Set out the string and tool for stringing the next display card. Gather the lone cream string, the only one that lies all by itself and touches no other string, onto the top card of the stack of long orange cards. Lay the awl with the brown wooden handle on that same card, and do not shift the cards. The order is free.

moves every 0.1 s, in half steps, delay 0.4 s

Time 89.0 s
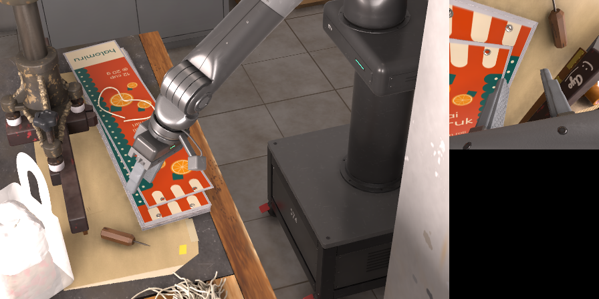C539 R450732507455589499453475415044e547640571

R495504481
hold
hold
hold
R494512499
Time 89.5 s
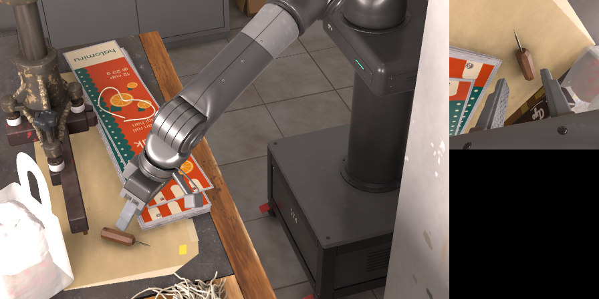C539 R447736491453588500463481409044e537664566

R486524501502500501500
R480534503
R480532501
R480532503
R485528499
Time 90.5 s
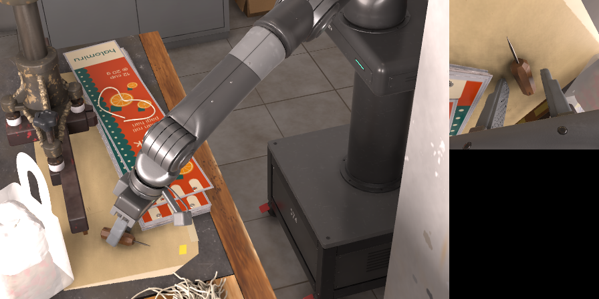C539 R442746490453588501464481409044e531675567

hold
hold
hold
hold
hold
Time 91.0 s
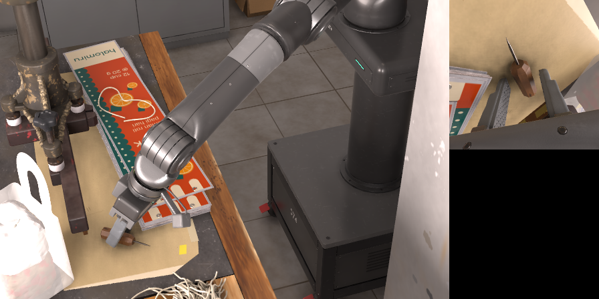C539 R441746490453588501463481409031e530677568

hold
hold
R500486502
R501470506
R504448509
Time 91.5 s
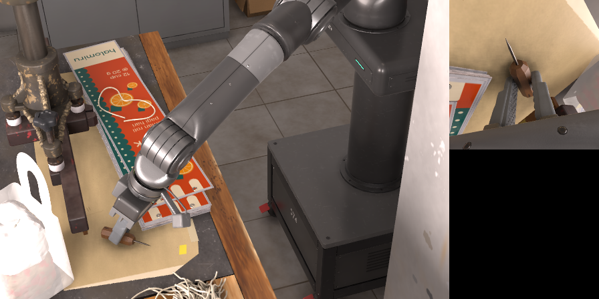C539 R441746491453588501463481409021e530677568

R509436519
R516434541
R526448568
R535470586500498500500
R537492596
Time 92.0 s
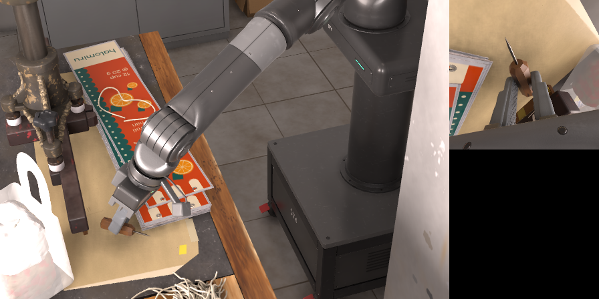C539 R442737493453588501463481409020e533666567

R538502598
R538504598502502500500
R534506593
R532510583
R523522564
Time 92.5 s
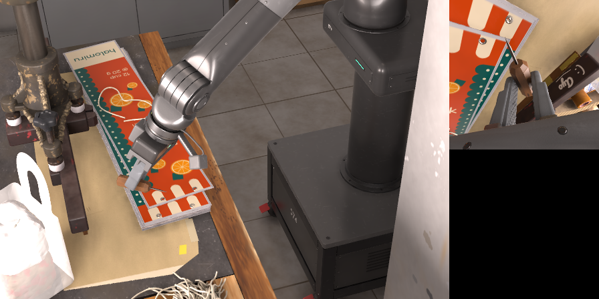C539 R450730514453588500464480409020e548636573

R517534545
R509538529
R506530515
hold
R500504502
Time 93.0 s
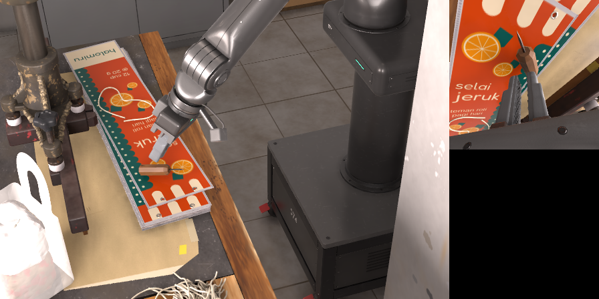C539 R458735534453588501463481409011e554625578

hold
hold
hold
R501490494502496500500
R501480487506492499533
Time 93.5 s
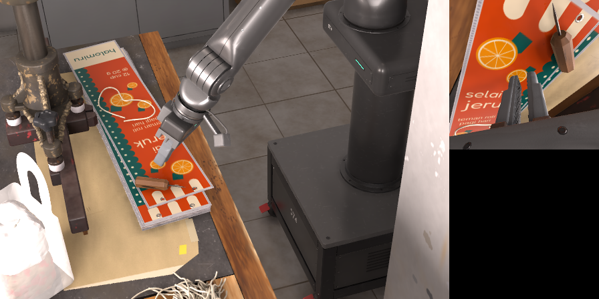C539 R458739536453588501463481409011e554626577

R502476473509486496500
R502478458513482495500
R504484450513480495500
R504488448513482495500
R502492458511486495500
R501496471508490498500
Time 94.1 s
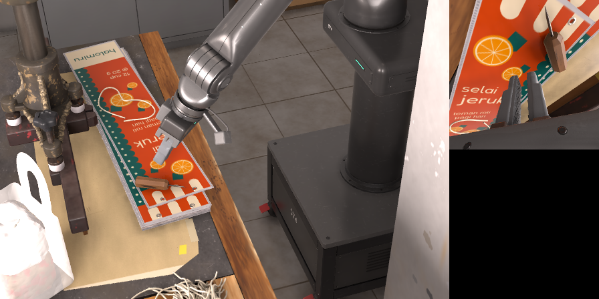C539 R459735532455589502469486406011e552626578

R501498485
R501500496500498500500
hold
hold
R494510499500504500500
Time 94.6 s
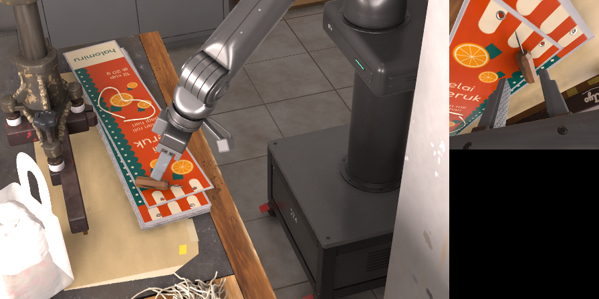C539 R459733522457590505481496402044e550630576

R487520499500506500500
R484530500500506500500
R484530500
R484530502
R488524503
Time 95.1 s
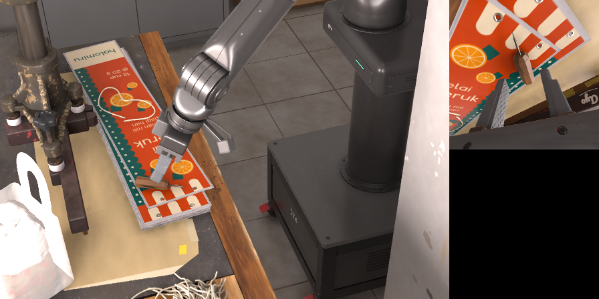C539 R458734521457590505480497402044e549633574

R494514501
R498504500
hold
R500498500500500500467
hold
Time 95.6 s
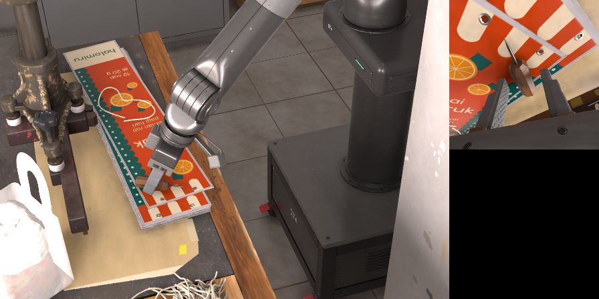C539 R455741521457590506478496402044e546637573

hold
R500500500
hold
hold
hold
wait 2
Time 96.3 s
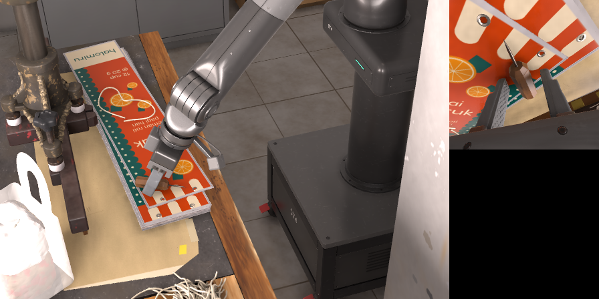C539 R455741521457590506479496402039e546638573

hold
R501488504500502500500
R501476512500506500500
R502474533500512500500
R504484552502516500500
R505494563500518500500
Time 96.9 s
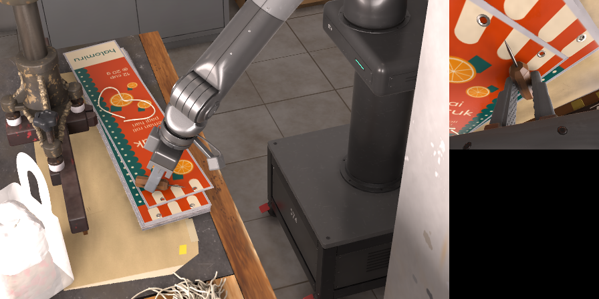C539 R455741521457590506479496402020e546638573

R504504561500516500500
R503512547500510500500
R502514526
R501510512502502500500
hold
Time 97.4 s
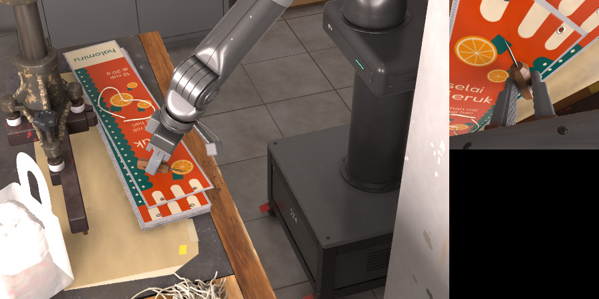C539 R455737531458590511468496405020e549632575

hold
hold
R500502500
R500504500
R500506500
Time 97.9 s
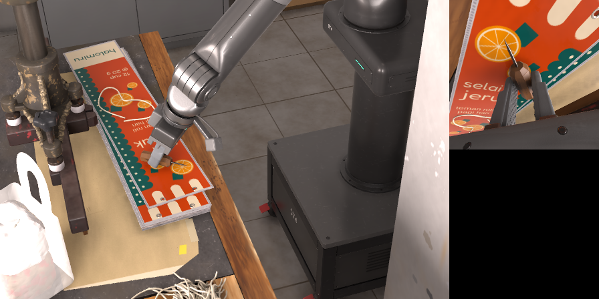C539 R456740537459590513464497407020e549631576

R500506500
R500508500
R500508500
R500506500
R500500500
hold
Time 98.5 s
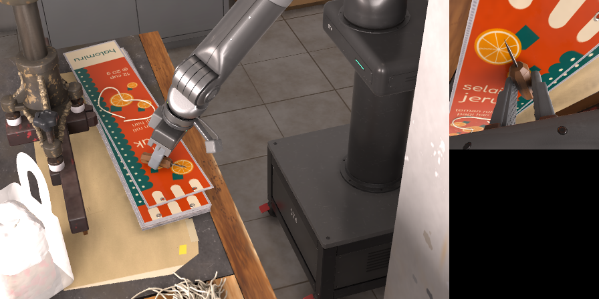C539 R456741537459590513464497407020e549632575

hold
hold
hold
hold
R500498500
R500498500500500500516
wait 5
R500496500
R506488499
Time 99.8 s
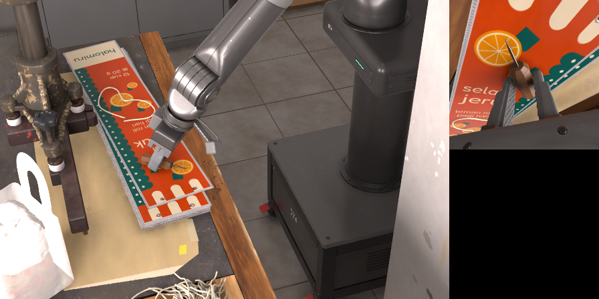C539 R456741537459590513464497407034e549632575

R512476497
R518460496
R522444499500500500519
R525428502
R526420506
R523426509
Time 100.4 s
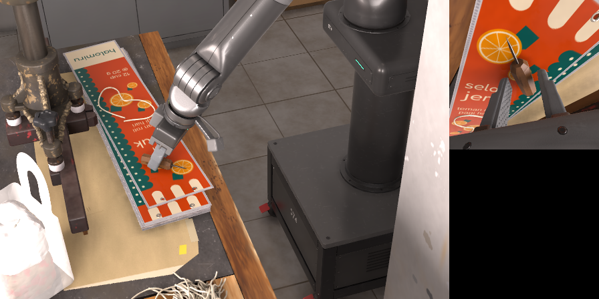C539 R457738537459590513464497407036e551629576

R519438510
R514456507
R510468506
hold
R500494500
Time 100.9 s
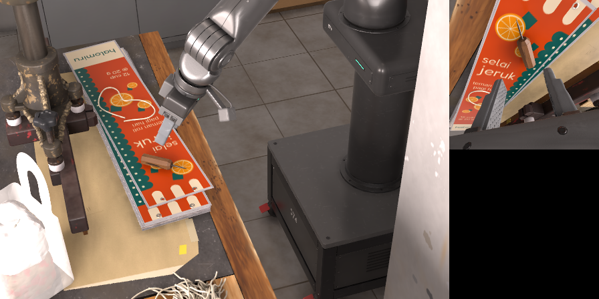C539 R463720538459590513464496407055e558617583

hold
hold
hold
hold
hold
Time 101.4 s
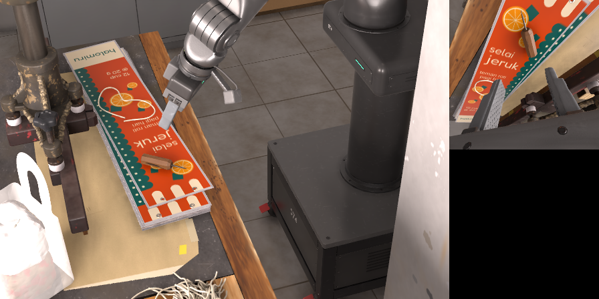C539 R465714539459590513463497407055e560615585

hold
hold
hold
hold
hold
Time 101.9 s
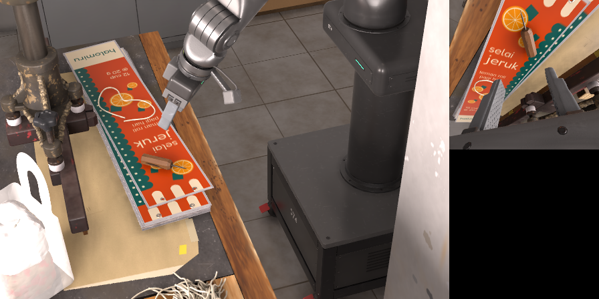C539 R465714539459590513463497407055e560615585

hold
hold
hold
hold
hold
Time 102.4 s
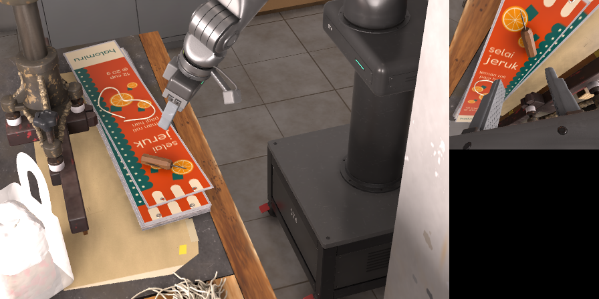C539 R465714539459590513463497407055e560615585

done
